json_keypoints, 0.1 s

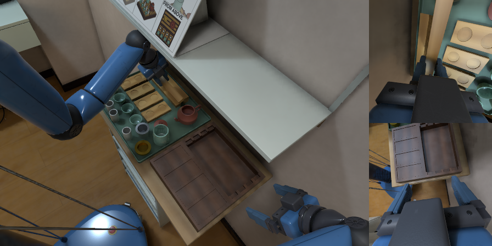R 595 -60 165, -23 60 -77, 93 35 0, 94. L 443 490 94, 35 13 -93, -87 -33 -37, 23. Base. Camera 314 -169 778, 19 53 -83, 96 -27 5
{"right": {"points": [622.1, -132.0, 256.6, 541.8, -79.8, 164.5, 648.4, -39.4, 165.1]}, "left": {"points": [402.0, 474.5, 205.1, 424.6, 483.2, 85.6, 462.3, 497.5, 101.6]}, "base": [0.0, 0.0, 0.000]}

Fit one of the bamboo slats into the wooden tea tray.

{"right": {"points": [622.4, -132.4, 256.3, 542.1, -80.1, 164.3, 648.7, -39.7, 164.8]}, "left": {"points": [414.1, 438.5, 206.7, 439.4, 447.8, 88.2, 473.0, 460.5, 102.6]}}
